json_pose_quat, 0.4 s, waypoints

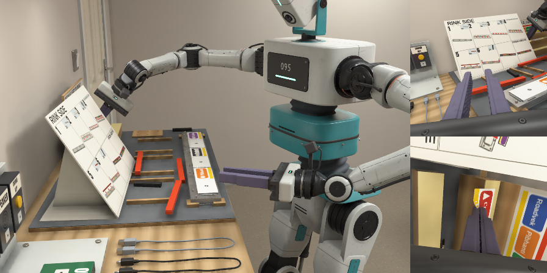R 653 -422 108, 60 -24 -76, 71 -27 65, 0. L 468 212 129, 70 -72 0, -72 -70 0, 24. Base. Camera 972 1128 531, -42 -86 -28, -90 44 -1
{"right": {"position": [0.653, -0.422, 0.108], "rotation": [0.286, 0.774, 0.530, 0.194], "gripper": 0.000}, "left": {"position": [0.468, 0.212, 0.129], "rotation": [0.276, 0.652, -0.274, 0.651], "gripper": 0.024}, "base": [0.000, 0.000, 0.000]}

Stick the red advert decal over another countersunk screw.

{"right": {"position": [0.656, -0.424, 0.144], "rotation": [0.310, 0.766, 0.523, 0.212]}, "left": {"position": [0.465, 0.213, 0.130]}}
